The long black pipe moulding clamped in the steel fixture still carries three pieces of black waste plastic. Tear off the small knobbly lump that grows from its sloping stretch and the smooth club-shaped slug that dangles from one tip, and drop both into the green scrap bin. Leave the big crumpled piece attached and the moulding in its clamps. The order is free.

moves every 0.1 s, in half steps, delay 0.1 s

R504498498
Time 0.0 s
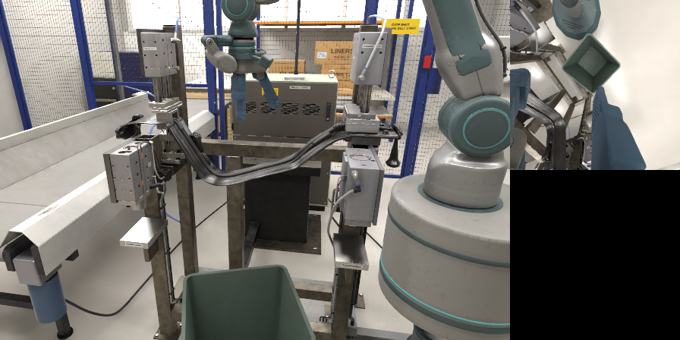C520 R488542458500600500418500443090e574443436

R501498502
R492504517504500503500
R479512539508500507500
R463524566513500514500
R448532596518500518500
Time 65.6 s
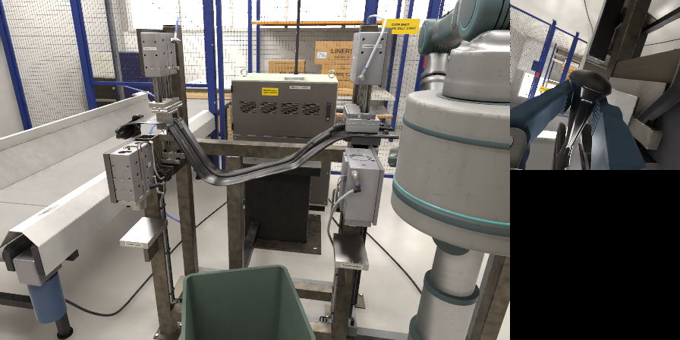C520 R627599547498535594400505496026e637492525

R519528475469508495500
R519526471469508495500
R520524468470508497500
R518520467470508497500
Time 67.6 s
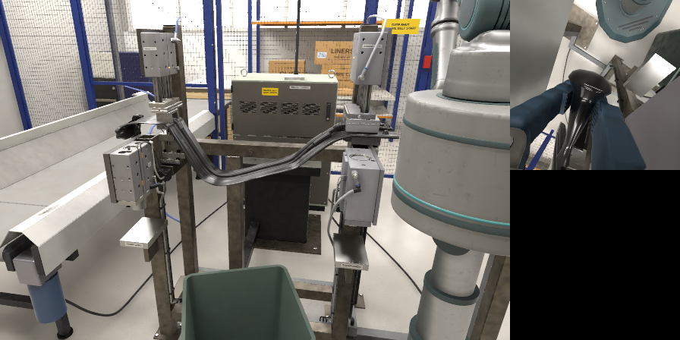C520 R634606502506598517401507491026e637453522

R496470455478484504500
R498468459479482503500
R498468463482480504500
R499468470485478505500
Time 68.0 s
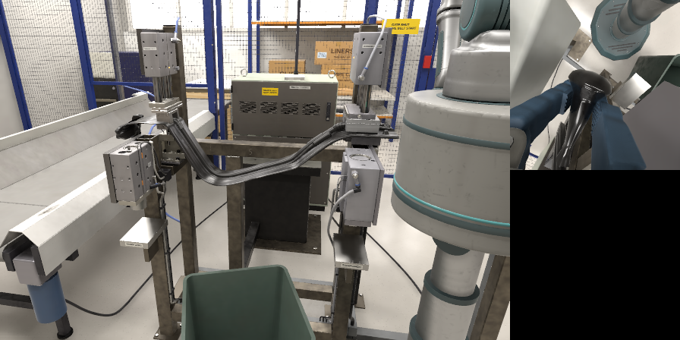C520 R633600494501600503403502478026e639445519

R500472478488480503500
R501480484492486502500
R499488489496492502500
R500494496498496501500
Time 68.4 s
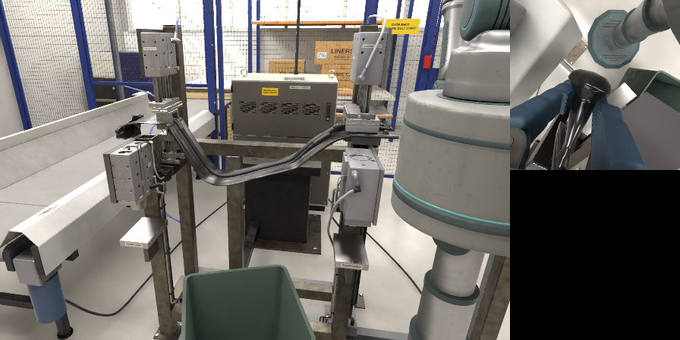C520 R633596490499600497406498467026e640440516

hold
hold
hold
R500494496500496500500
R501488493499492503500
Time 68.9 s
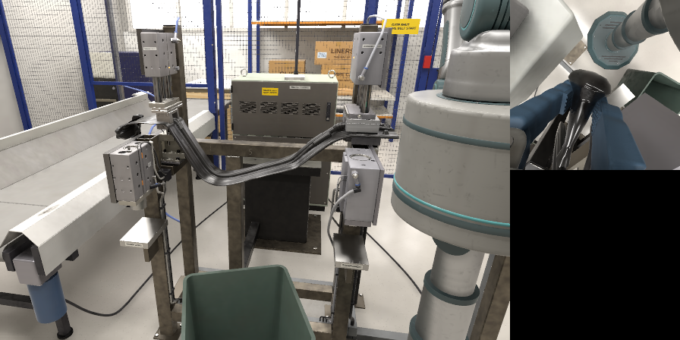C520 R633596490499600496406498466026e640439516

R500482491497488504500
R501480488497482504500
R502478490497476504500
R503476492497472504500
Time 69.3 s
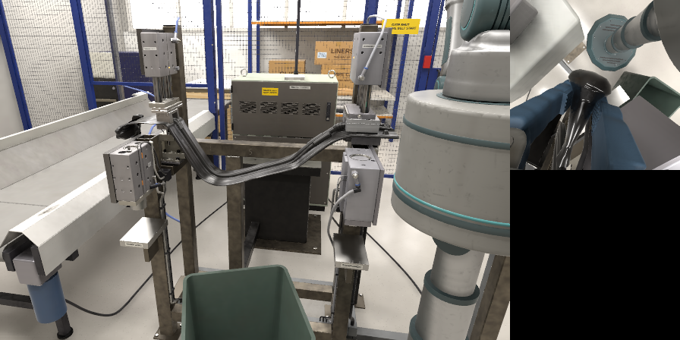C520 R634592489497600494412494454026e642435514

R502474495498470505500
R502474495500468504500
R503474496502466504500
R502476499504466505500
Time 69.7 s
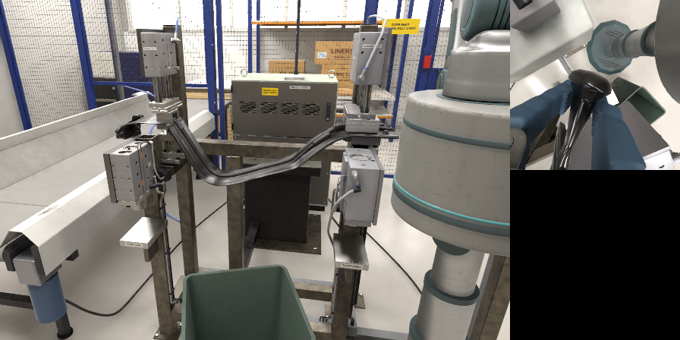C520 R634587488496600492423492437026e643429510

R501476502504466505500
R500476504506466504500
R498476505505466502500
R499476507505466502500
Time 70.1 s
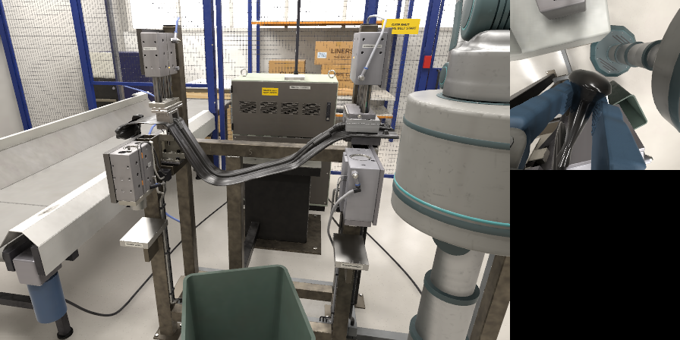C520 R634583490494600495442492419026e642424507

R497478508505466502500
R495478509508466503500
R494478512508466503500
R492478515507468501500
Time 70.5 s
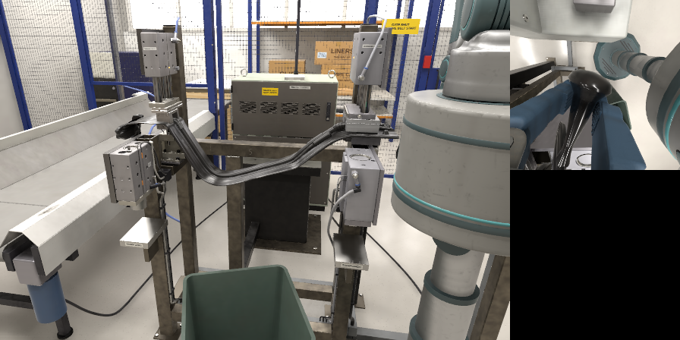C520 R633578493494600498467496406026e641419504

R488478517509468500500
R486476518509468500500
R483474519509468500500
R478474519509470500500
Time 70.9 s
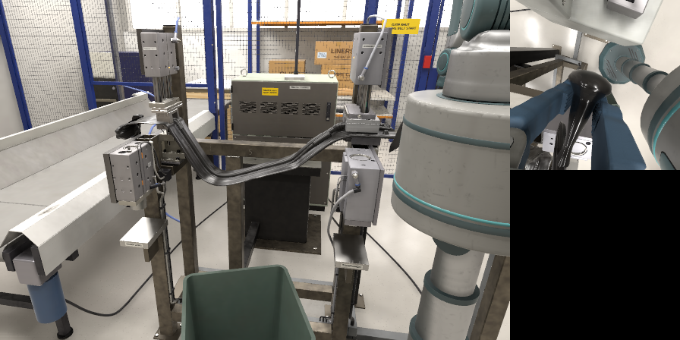C520 R631573497494600503491502400026e636414501

R471476523510472502500
R465476523510472502500
R457476522509472500500
R449478518507474501500
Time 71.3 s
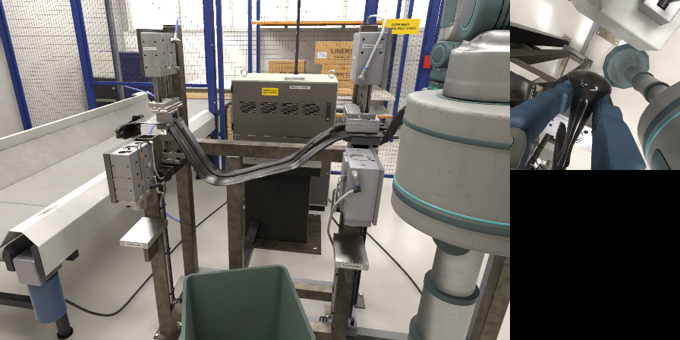C520 R625569502493600507509508401026e628409498

R435482513505480502500
R426488507504484503500
R416494496499490503500
R414500488
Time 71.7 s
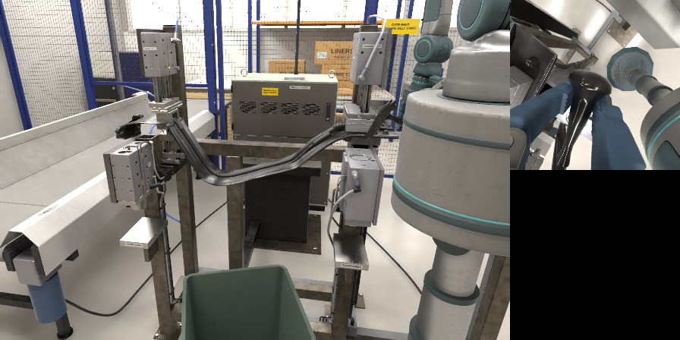C520 R611566505492599509523510403026e614407497

R415506480497504504500
R417508475497508504500
R422510475497512504500
R421510478497514504500
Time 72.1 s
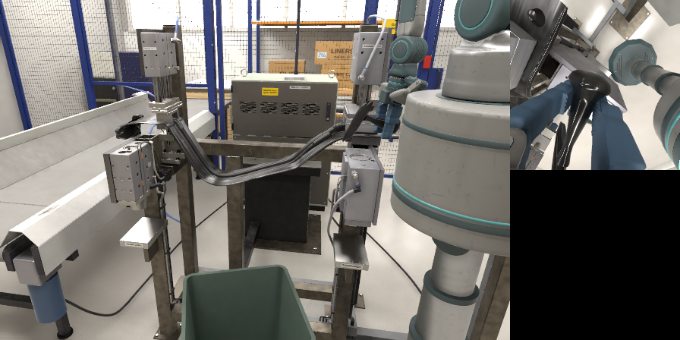C520 R593567502491599507520509402026e597408496

R421510487501514506500
R421510497505514506500
R423510510505514506500
R424510521506514508500
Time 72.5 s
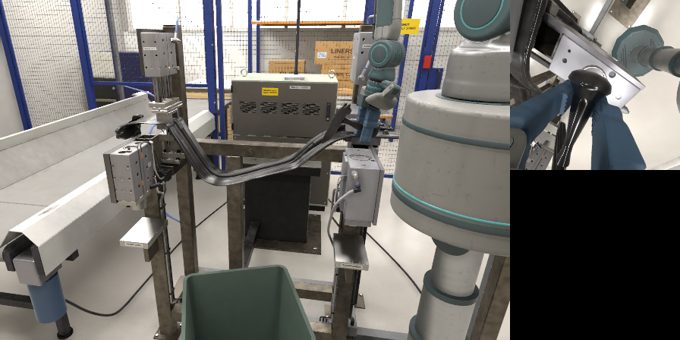C520 R574570502489599510508511401026e582411494

R424510523509512509500
R424512523509512509500
R424516521506510508500
R423522519506510508500
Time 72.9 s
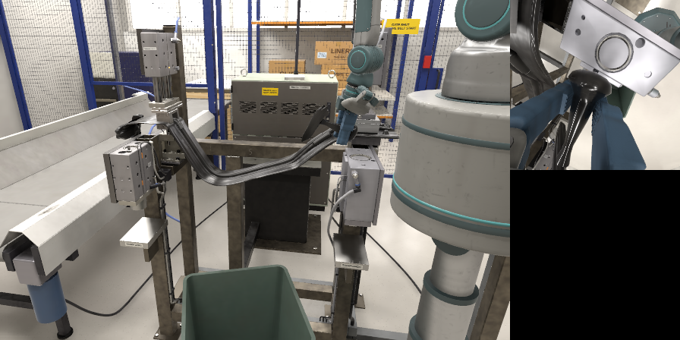C520 R560573507485598516500516401026e571416492

R423526515506510508500
R424530512504508509500
R426534507502506510500
R427540504502506510500
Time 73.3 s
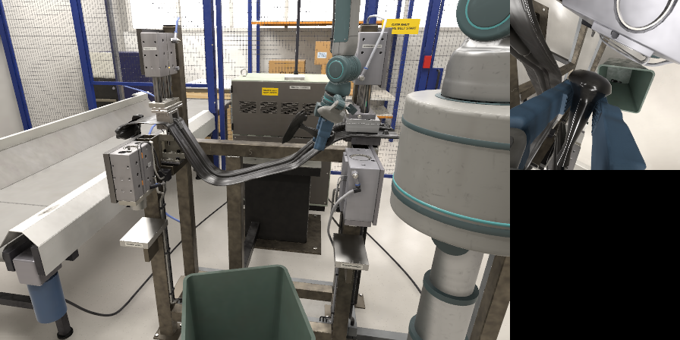C520 R541580510481596520492518402026e559424491

R428544499502506508500
R436544495502504508500
R460526495
hold
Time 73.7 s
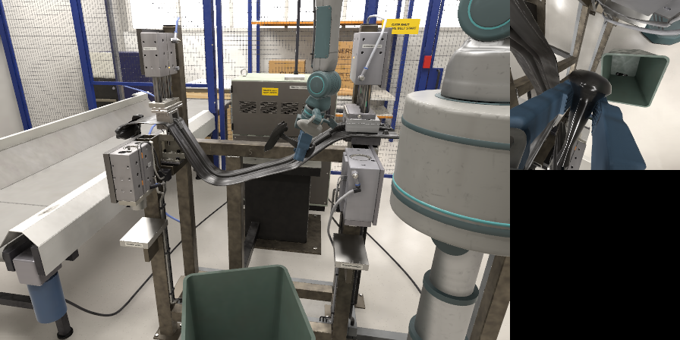C520 R528589510477595521488519403026e550433489

R502496499501500502500
hold
hold
hold
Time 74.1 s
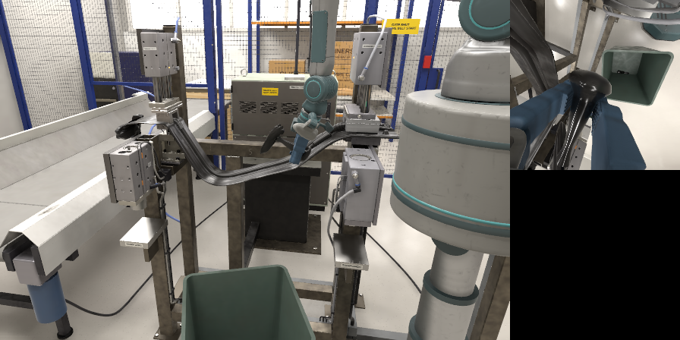C520 R528589510477595522487519403026e550433489

hold
R504496500
hold
hold
hold
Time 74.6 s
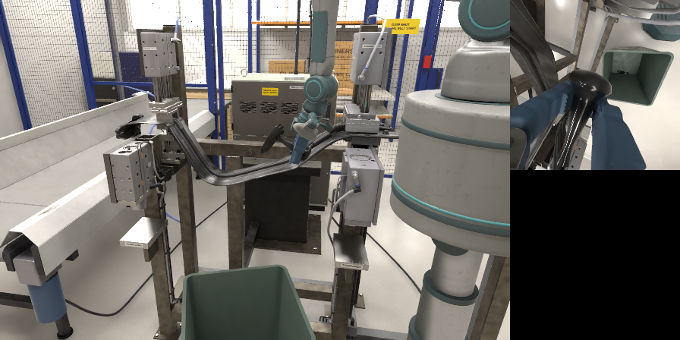C520 R528589510477595522487519403026e550433490

R494506496
R483514492
R470528488498500501500
R458538482
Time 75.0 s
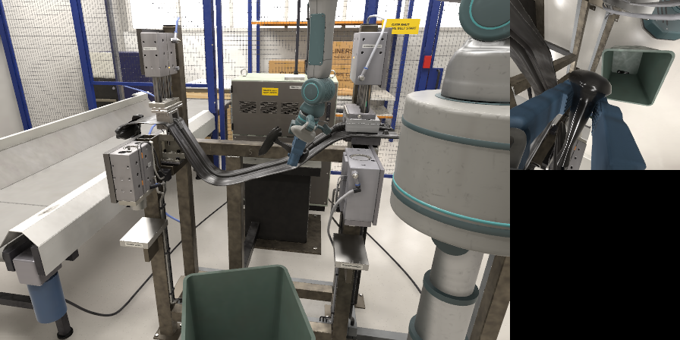C520 R523594509477595521487518403026e547437489

R448550478498500501500
R444558476496500502500
R443562474
R445560473497500504500
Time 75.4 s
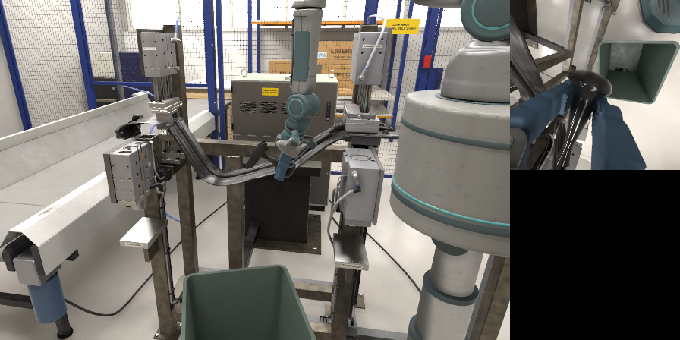C520 R512605505477595519487517402026e537449485

R448560469
R452562470497502504500
R458564467497502504500
R462564467497500504500
